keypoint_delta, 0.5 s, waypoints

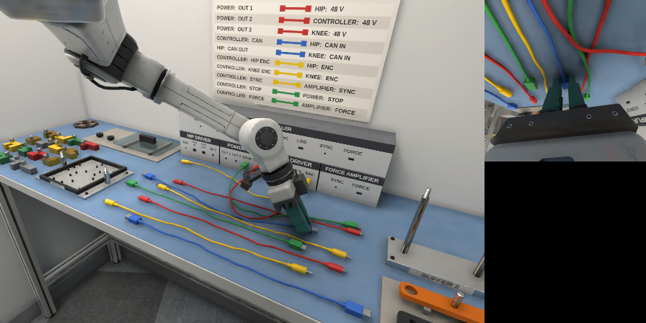R 154 389 491, 48 86 -14, 28 0 96, 17. Base. Camera 407, 2 44 90, 100 -4 0

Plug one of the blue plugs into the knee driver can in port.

R498481500507500519496500487 B500500500
